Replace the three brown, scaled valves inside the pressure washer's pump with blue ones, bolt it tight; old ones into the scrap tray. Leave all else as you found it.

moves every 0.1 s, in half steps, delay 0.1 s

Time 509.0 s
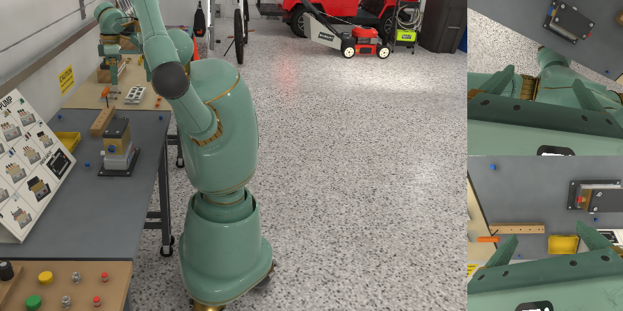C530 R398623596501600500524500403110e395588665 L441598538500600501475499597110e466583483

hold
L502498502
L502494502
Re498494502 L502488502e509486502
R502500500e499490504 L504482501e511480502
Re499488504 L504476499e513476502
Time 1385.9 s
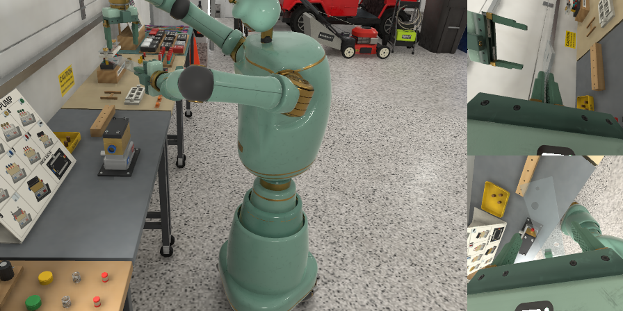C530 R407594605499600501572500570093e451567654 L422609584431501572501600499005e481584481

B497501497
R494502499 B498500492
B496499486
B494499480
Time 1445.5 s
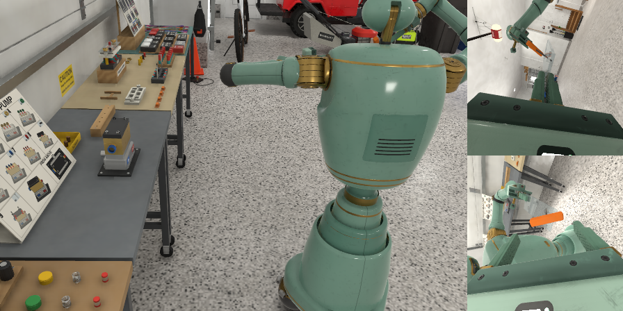C530 R671590682424564487545565560101e748589636 L613615672597489521511599502005e504620614

hold
R500498498
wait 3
R502498498
L500496498
hold
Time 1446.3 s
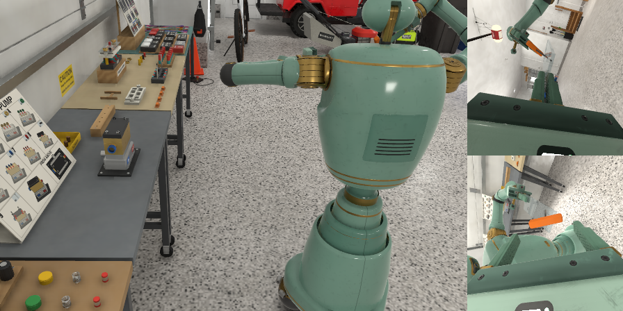C530 R672590682424564487545566560101e748589636 L613615671597489520511599502005e504619614

hold
hold
B500500501
B501500504
B503501507
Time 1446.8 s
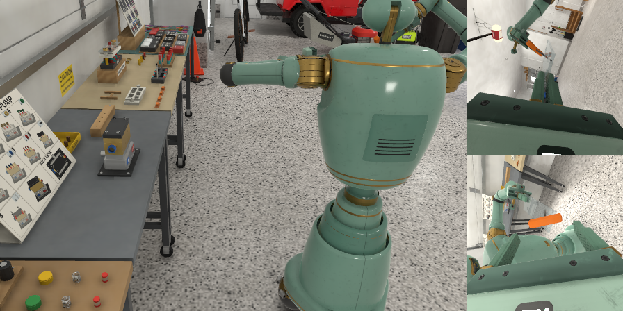C530 R671590682424564487545566560101e748589636 L613614671597489521511599502005e504619614

B504502511
B505502514
L500498498 B506502517
B506502519
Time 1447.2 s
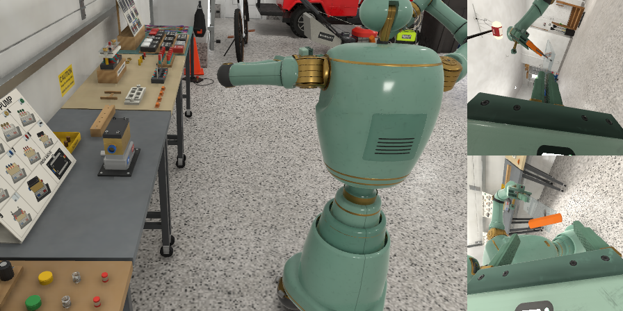C530 R666590685425564484543566562101e745589641 L608614672596489524511599502005e502619611

B507503520
B507503521
B507503521
B507502520
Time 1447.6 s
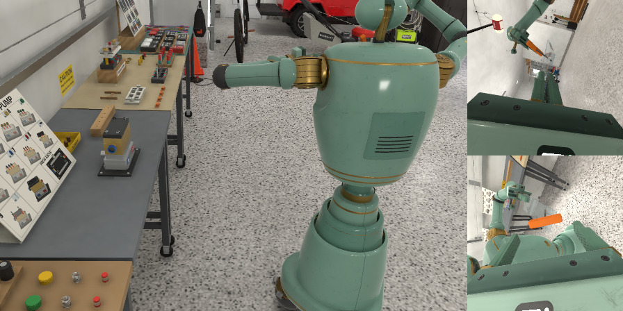C530 R656590690426564480539566565101e738589651 L600614673595489530511599503005e498619606

B506502518
B505502515
B504502512
B503501509
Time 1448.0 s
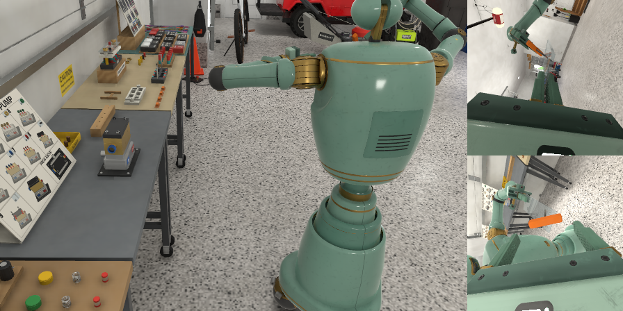C530 R649590694427564476536566567101e732589659 L593614674593489535511599504005e494619601

B502501505
hold
B500500502
B501500503
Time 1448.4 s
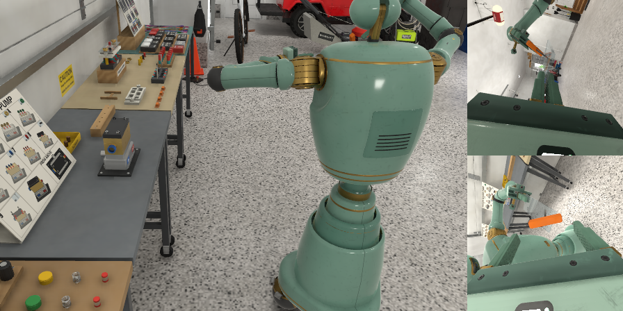C530 R647590695428564475535566567101e730589662 L591614674592489536511599504005e493619600

B502500504
B502501506
B502501508
B503501509
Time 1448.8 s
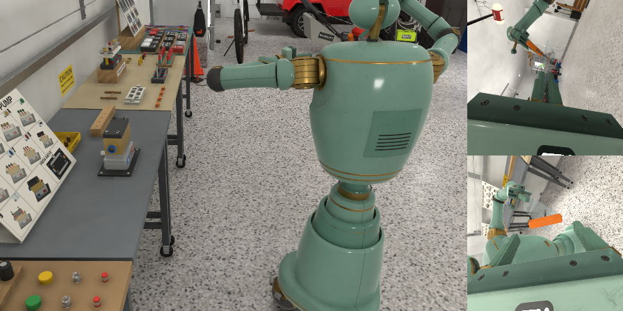C530 R644590696428564474534566568101e728589664 L589614674592489538511599504005e492619599

B504501511
B504502512
B505502513
B505502515
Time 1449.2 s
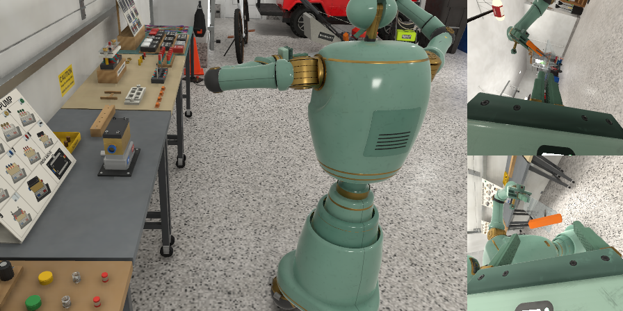C530 R639590698429564471531566569101e724589668 L584614674591489541511599504005e490619595

B505502516
B505502516
B506502516
B506502517
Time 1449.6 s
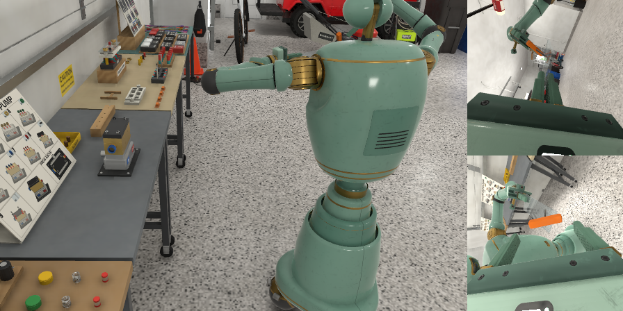C530 R631590700430564468528566570101e718589675 L578614674588489545510599505005e488619591

B506502517
B506502517
B506502517
B506502517
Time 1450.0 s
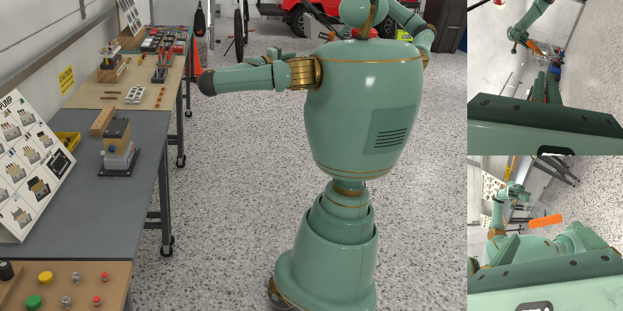C530 R623590702432564464524566572101e711589682 L571614673586489550510599505005e485619586

B505503517
B505503516
B505502515
B505501515
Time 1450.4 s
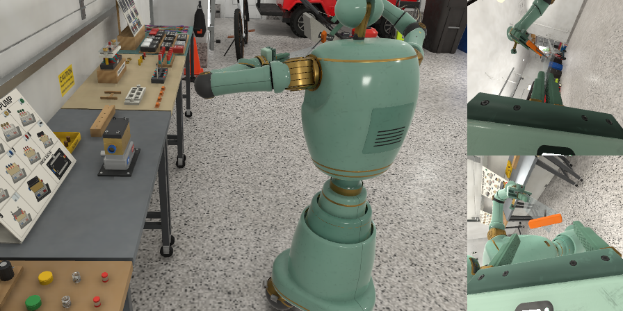C530 R614590704434564461521565573101e703589688 L564614672583489554510599506005e483619581

B505501514
B504502512
B504502511
B504501510
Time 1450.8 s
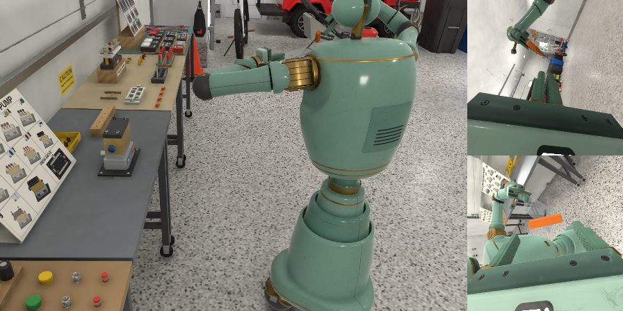C530 R608590705436564458518566573101e697589693 L559614672581489557510599506005e481619576

B503501508
B502501506
B501501505
B501500504
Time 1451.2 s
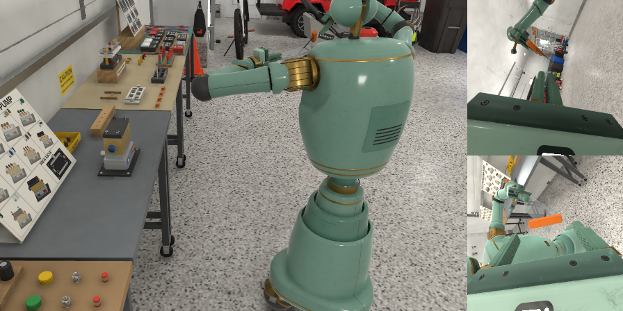C530 R604590706437564457516566574101e693589695 L556614671580489559509599506005e480619574

hold
hold
B500501501
hold
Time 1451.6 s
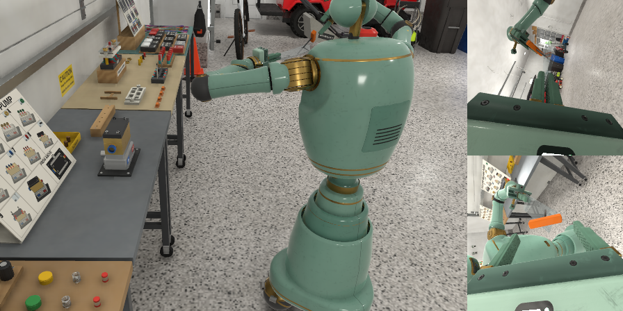C530 R603590706437564456516566574101e692589696 L555614671579489560509599506005e480619573

B501500501
B501500502
B501500503
B501500504
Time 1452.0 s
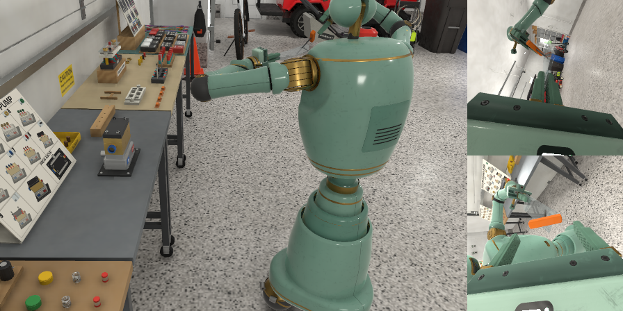C530 R602590706437564456515566574101e691589697 L554614671579489560509599506005e480619573

B501501504
B502501505
B502501505
B502501505
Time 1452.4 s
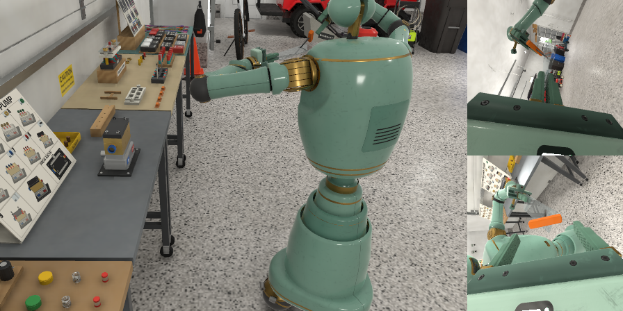C530 R600590706438564455514565574101e689589698 L552614670578489561509599507005e480619571

B502500506
B502500507
B502501507
B503501507
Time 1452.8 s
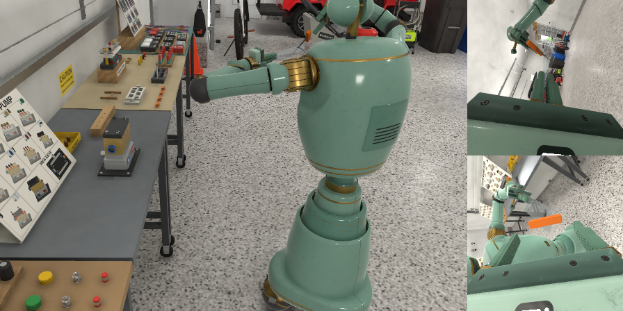C530 R597590706439564454513566574101e686589700 L550614670577489563509599507005e479619569

B503501508
B503501508
B503501508
B502501508
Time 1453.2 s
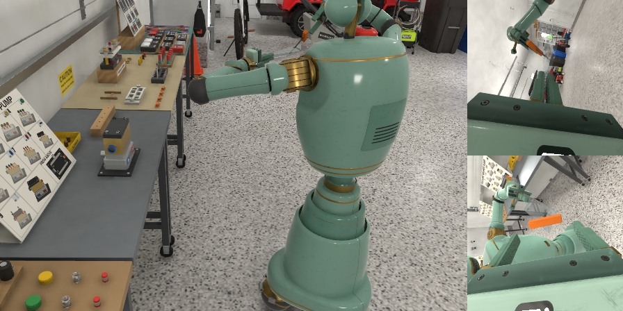C530 R593590706440564453511566575101e682589702 L547614669575489565509599507005e478619567

B502501508
L502498498 B503501509
B503501509
B503501509
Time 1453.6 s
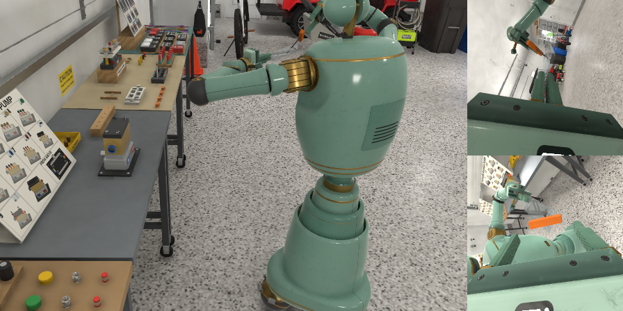C530 R588590706441564451509566575101e678589705 L544614668574489567509599507005e478619564

B503502509
R502498498 B503502509
B503501509
B503501508
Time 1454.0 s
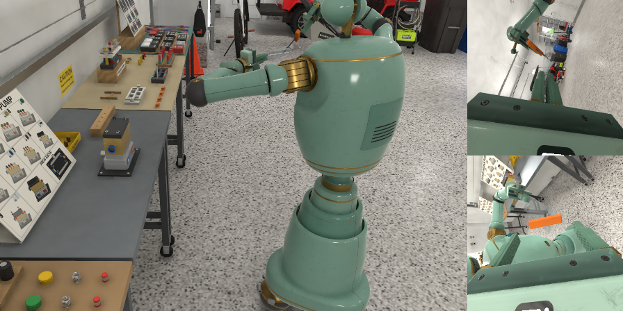C530 R584590706442564449507565575101e673589707 L540614666572489569509599508005e477619561

B503501508
B503501508
B503501508
B503501508
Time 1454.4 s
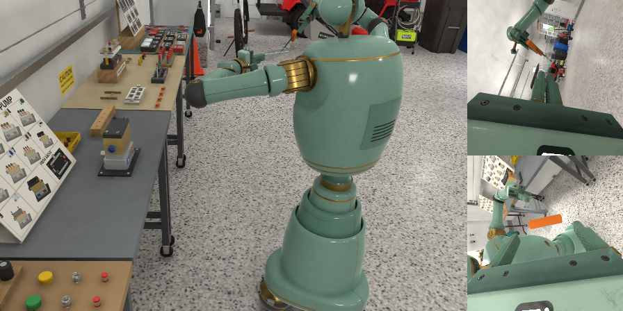C530 R579590706444564448505566575101e669589709 L537614665570489570508599508005e477619558

B503501508
B502501507
B502501507
B502501507
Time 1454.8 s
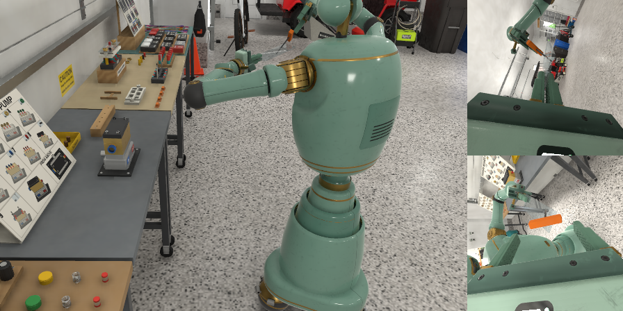C530 R576590706445564447503566575101e665589711 L534614664569489572508599508005e476619556

B502500506
B502500505
B502501505
B502501505
